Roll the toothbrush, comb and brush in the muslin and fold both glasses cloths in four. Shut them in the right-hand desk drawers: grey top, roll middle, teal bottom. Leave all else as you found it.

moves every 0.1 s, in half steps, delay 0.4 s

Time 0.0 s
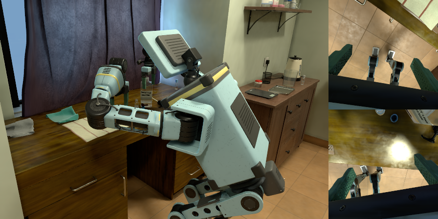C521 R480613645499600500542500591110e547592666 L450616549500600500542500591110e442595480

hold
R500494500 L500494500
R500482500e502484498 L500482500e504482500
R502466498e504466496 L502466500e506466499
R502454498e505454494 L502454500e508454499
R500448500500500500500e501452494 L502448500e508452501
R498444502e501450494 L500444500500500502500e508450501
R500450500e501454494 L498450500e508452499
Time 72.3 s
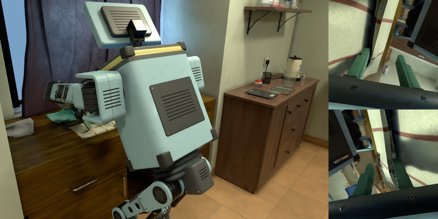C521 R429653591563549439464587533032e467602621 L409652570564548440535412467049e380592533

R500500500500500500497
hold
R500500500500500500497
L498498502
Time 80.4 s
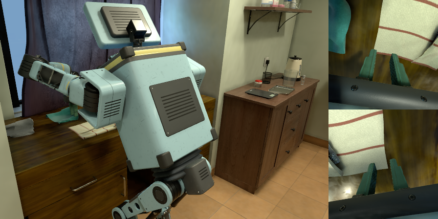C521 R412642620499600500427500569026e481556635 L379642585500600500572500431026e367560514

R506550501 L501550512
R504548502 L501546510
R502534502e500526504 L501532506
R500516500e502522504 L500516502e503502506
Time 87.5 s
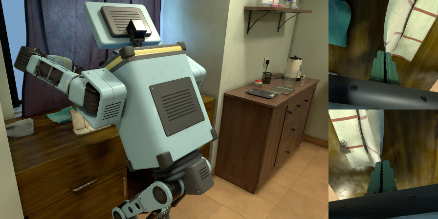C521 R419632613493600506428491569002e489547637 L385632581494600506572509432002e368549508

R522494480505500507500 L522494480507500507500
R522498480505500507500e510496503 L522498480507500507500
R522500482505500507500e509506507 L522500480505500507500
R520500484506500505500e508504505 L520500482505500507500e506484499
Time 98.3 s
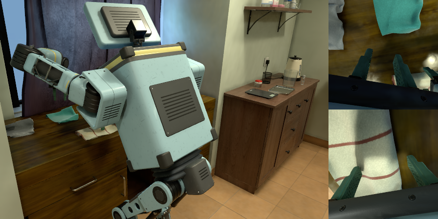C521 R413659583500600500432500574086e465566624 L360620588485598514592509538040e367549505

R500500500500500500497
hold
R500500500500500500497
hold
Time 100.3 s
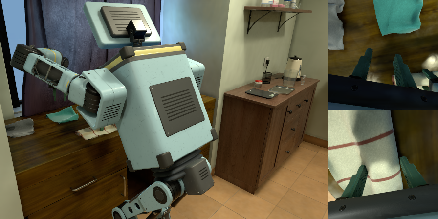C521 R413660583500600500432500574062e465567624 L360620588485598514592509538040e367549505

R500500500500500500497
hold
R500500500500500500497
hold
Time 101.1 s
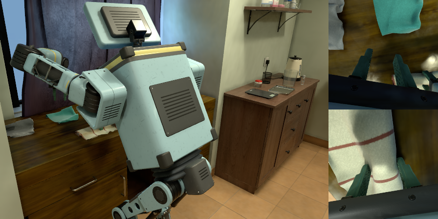C521 R413660583500600500432500574047e465567624 L360620588485598514592509538040e367549505

R500500500500500500497
hold
hold
hold
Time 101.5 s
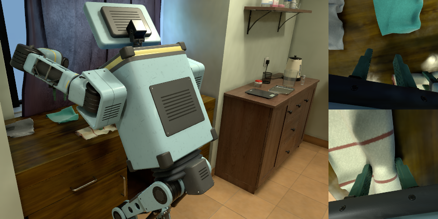C521 R413660583500600500432500574042e465567624 L360620588485598514592509538040e367549505

R500498502500500500505
R498494502
hold
hold
hold
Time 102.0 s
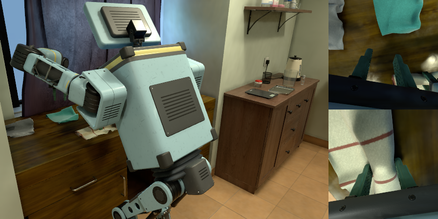C521 R413660583500600500432500574042e465567624 L360620588485598514592509538040e367549505

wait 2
R500500500500500500497
R500500500500500500496
R500500500500500500497
hold
R500500500500500500497
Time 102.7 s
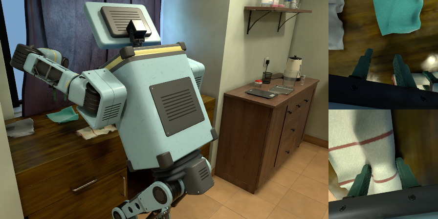C521 R413659583500600500432500574047e465566624 L360620588485598514592509538040e367549505

hold
R500500500500500500497
hold
R500500500500500500497
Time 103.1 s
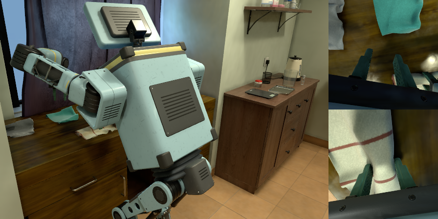C521 R413659583500600500432500574038e465566624 L360620588485598514592509538040e367549505

hold
R500502500500500500497
hold
R500502500500500500497
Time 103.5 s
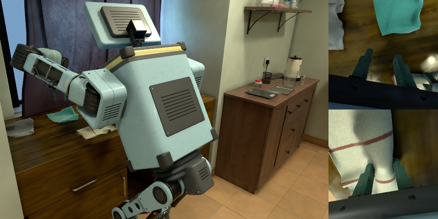C521 R413659583500600500432500574033e465566624 L360620588485598514592509538040e367549505

hold
hold
hold
hold
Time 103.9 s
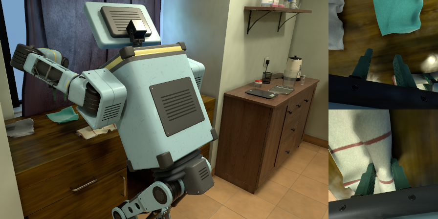C521 R413659583500600500432500574028e465566624 L360620588485598514592509538040e367549505

hold
hold
hold
hold
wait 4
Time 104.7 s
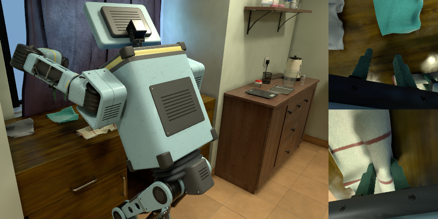C521 R413659583500600500432500574028e465566625 L360620588485598514592509538040e367549505

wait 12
R500496500
R500490500
R500488500500500502497
R500488500
R500488500500500500497
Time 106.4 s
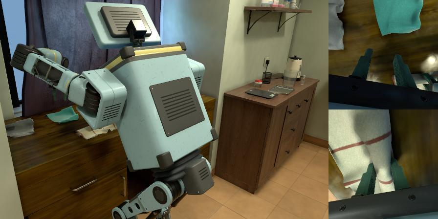C521 R413658583500600500432500574027e465566625 L360620588485598514592509538040e367549505

R498486500
R500480502500498500497e502482500
R504474504500496500500
R505474507500496500497
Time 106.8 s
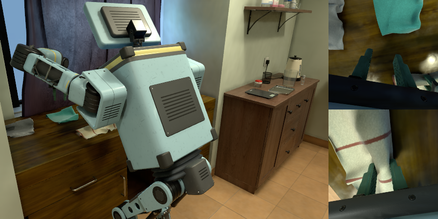C521 R413656583500600500432500574022e466565625 L360620588485598514592509538040e367549505

R505476507500496500500
R505474507500496500497
R506474505
R506472505500496500497
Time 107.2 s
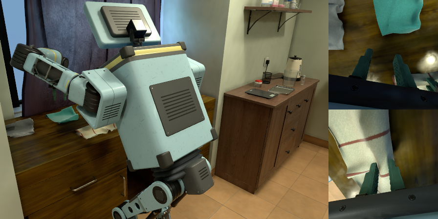C521 R413651584500600500431500572016e468561626 L360620588485598514592509538040e367549505

R505472507
R505474507500496500497
R504478504500496498500e510482503
R502486502500498498497
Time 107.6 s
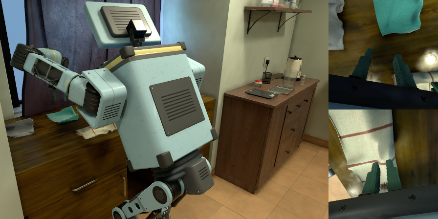C521 R415645585500600500429500570010e470558627 L360620588485598514592509538040e367549505

hold
R500500500500500500500
hold
R502500502500500500540 L502502498498502500536
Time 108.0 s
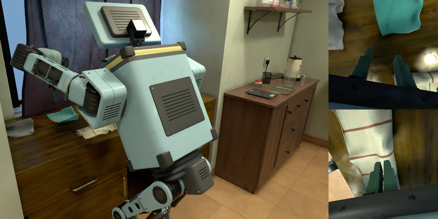C521 R415641586500600500427500569000e472555628 L360621588485598514592509538040e367549505

R511502509500500500540 L517512489496514498500
R522504520500500500540 L534524481492528497500
R526504524500500500540 L540528477492534497500e495506492
R526504524500500500540 L540528477492536495500e495508493
R526504524500500500529 L540528475490536495500e495510493
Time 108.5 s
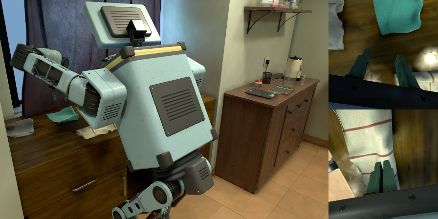C521 R416641587500600500427500569018e473555629 L362621588486598514594509534061e366549505

R524504524 L538530475490534495500e494512495
R524504524 L540528477490534495500e496512500
R524504524 L540524477490534495500e498506500
R526504524 L542526476490536495500
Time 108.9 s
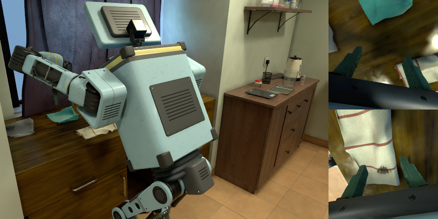C521 R423642592500600500427500569075e478555633 L371628582492599510600507505076e365551503

R526504522 L540524475492536495500
R526504524 L538528475492534495500
R526506522e527496514 L536528475492534497500
R521516518500502500500e517500510 L532536477494536499500
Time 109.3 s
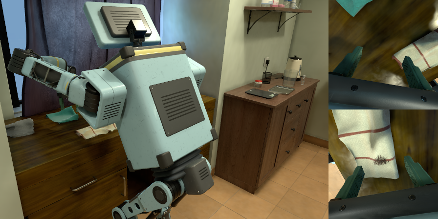C521 R428643598500600500427500569075e484554637 L380634577498600504598503478076e364553503

R515526513500504500500 L528544478496536500500
R513530513500504500500 L526548480498536498500
R513530513500504500500 L526546480500538498500
R515530511500506500500 L524544480500538500500e498516504
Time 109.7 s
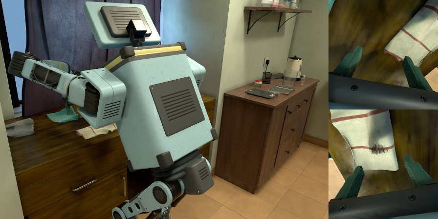C521 R432644602500600500428500569075e489554640 L387640572499600500590501456076e364556504

R515528511 L524542482500534500500
R509518507500502500500 L515526489500520500500
hold
L500498500502502500500
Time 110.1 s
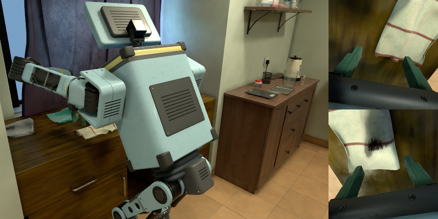C521 R435651604500600500430500572075e491558642 L392650567500600500574500433076e363561505

hold
hold
R498510502 L498510500
R496522504 L496522498
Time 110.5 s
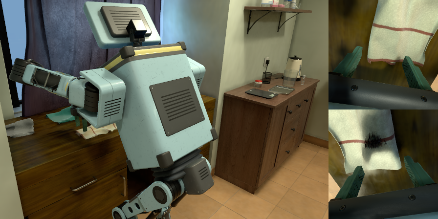C521 R437653605500600500431500572075e491559643 L394653566500600500568500426076e363563505

R496526504 L496526498
R498524504 L496522500
R498518500 L498518500
R498512498 L500512500
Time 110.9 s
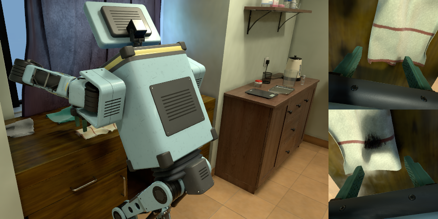C521 R436656606500600500431500572075e491561643 L394656566500600500568500426076e362564505

R498508498 L500508500
R500508500 L500508498
hold
hold
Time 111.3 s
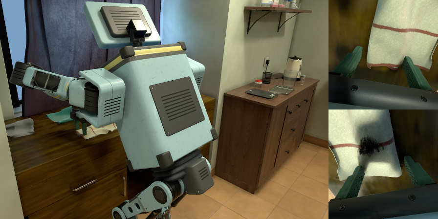C521 R436659606500600500431500572075e489563642 L393659566500600500568500426076e362567506

hold
hold
R500502500500500500496 L500500500500500500496
hold
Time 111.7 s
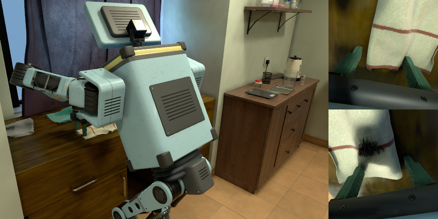C521 R436660606500600500431500572075e489564642 L393660566500600500568500426076e362567506

R500502500500500500496 L500500500500500500496
hold
R498502500500500500496 L500500500500500500496
hold
R500500500502500500496 L500500500500500500496
hold
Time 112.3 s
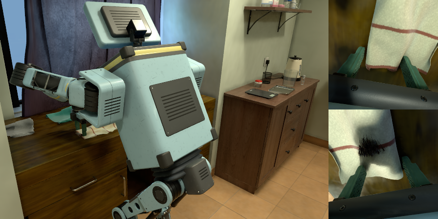C521 R436660606500600500431500572068e489564642 L393660566500600500568500426068e362567506

R500502502500500500496 L500500500500500500496
hold
R500502500500500502496 L500500502500500500496
hold
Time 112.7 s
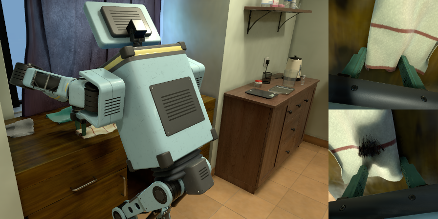C521 R436660605500600500431500572060e489564642 L393660566500600500568500426060e362567506

R498502500500500500496 L500502500498500500496
hold
R500502500500500500496 L500500500500500500496
Re496494498
